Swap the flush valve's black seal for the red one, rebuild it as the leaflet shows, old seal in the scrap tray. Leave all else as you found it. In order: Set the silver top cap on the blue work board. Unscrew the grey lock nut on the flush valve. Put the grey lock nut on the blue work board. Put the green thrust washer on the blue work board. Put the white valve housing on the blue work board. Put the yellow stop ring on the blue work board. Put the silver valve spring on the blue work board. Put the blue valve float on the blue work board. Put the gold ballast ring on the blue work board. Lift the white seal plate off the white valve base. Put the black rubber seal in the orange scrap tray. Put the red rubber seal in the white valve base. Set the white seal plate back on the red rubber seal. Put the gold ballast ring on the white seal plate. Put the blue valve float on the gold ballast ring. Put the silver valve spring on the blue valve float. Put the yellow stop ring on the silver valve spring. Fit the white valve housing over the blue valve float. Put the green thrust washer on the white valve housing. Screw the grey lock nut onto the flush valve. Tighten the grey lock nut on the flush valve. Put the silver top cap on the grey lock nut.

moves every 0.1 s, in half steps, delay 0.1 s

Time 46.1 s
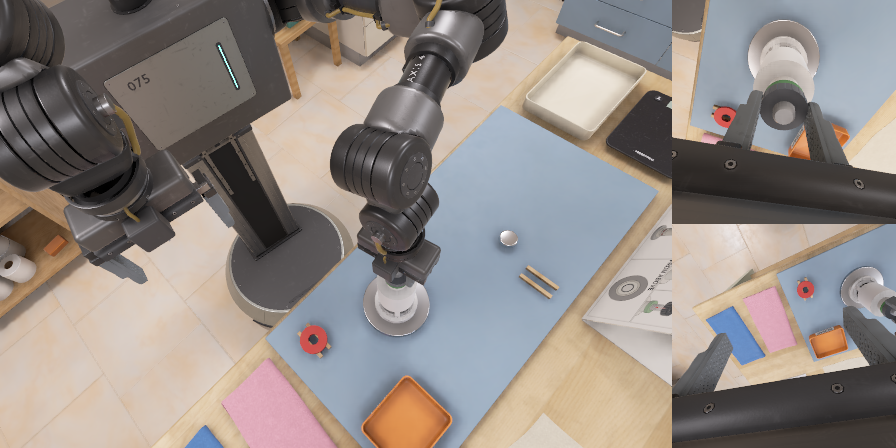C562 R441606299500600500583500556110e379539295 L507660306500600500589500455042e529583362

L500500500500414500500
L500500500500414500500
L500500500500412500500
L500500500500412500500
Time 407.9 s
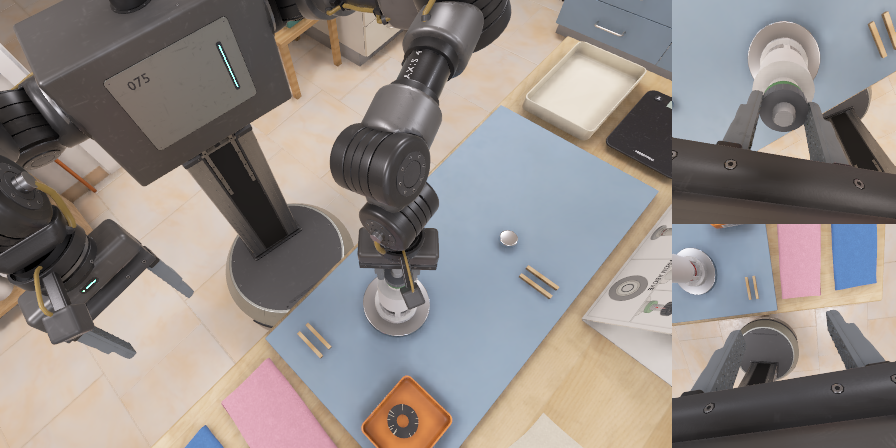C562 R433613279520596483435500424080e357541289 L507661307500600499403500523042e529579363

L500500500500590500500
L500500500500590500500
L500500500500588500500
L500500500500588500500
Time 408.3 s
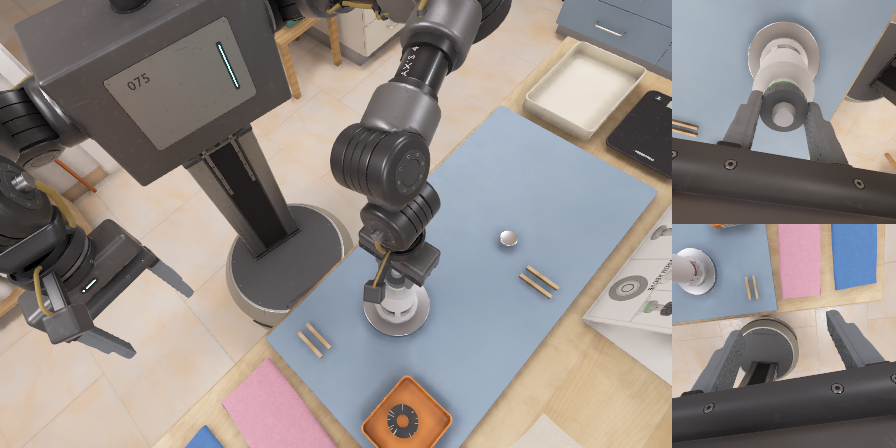C562 R433613279520596483435500424080e357541289 L507661307499600499433500574042e528576363

L500500500500588500500
L500500500500590500500
L500500500500588500500
L500500500500588500500
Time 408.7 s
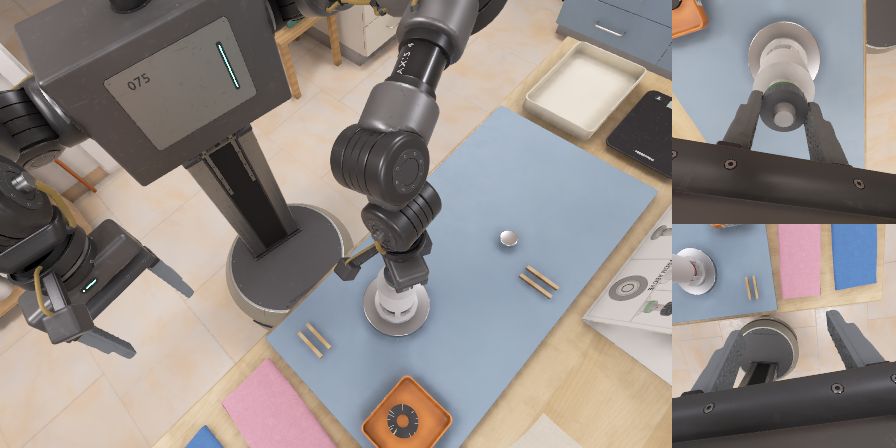C562 R433613279520596483435500424080e357541289 L507661307499600500486500599042e526573363

L500500500500588500500
L500500500500590500500
L500500500500578500500
L500500500500548500500
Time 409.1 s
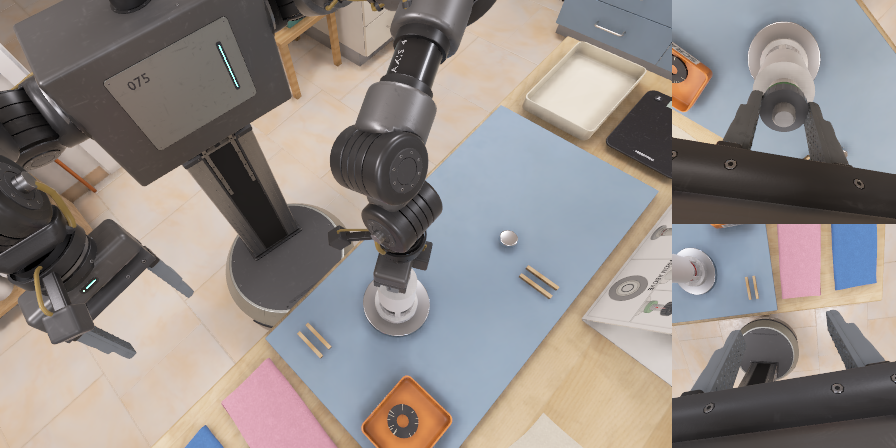C562 R433613279520596483435500424080e357541289 L507661307499600500543500590042e524570363

L500500500500520500500
hold
hold
L500500500500500500522
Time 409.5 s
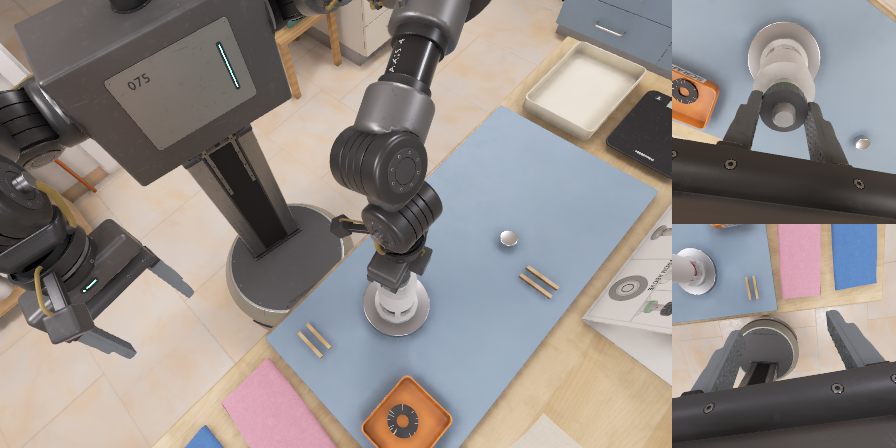C562 R433613279520596483435500424080e357541289 L507661307499600500551500586042e523569363

hold
hold
hold
hold
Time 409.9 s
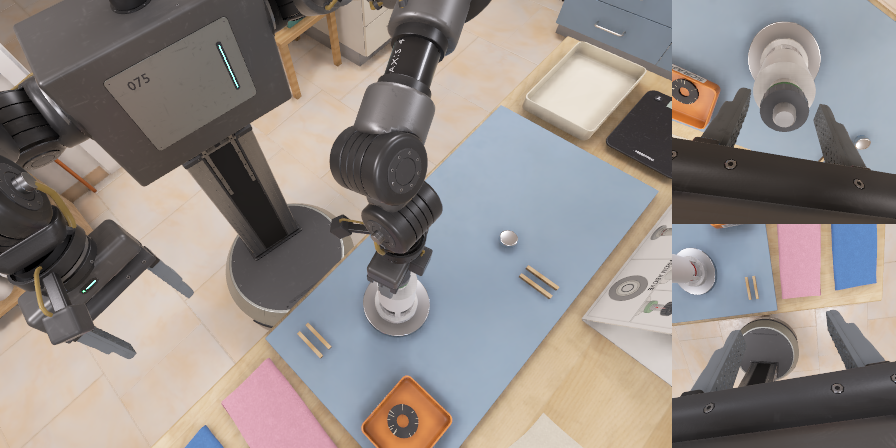C562 R433613279520596483435500424080e357541289 L507661307499600500551500586064e523569363

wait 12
L500500500500492500500
L500500500500470500500
L500500500500446500500
L500500500500434500500
L500498500500432500500
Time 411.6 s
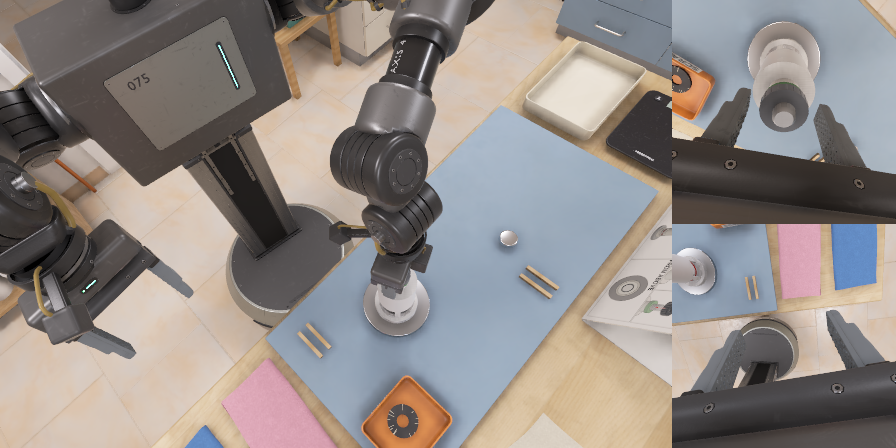C562 R433613279520596483435500424080e357541289 L507661307499600500529500596064e525571363

L498500500500432500500
L500500500500430500500
L500500500498430500500
L500500500498430500500
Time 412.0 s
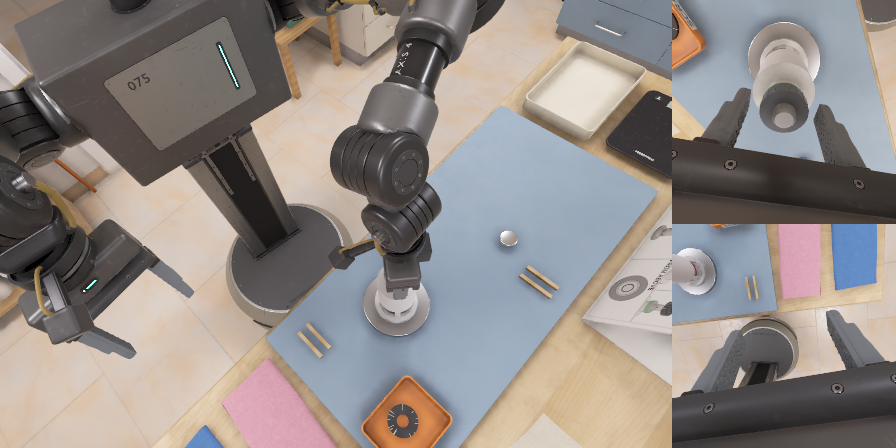C562 R433613279520596483435500424080e357541289 L507661307499600500483500599064e527574363

L500500502500432500500
L500500500500432500500
L500500500500432500500
L500500500500432500500
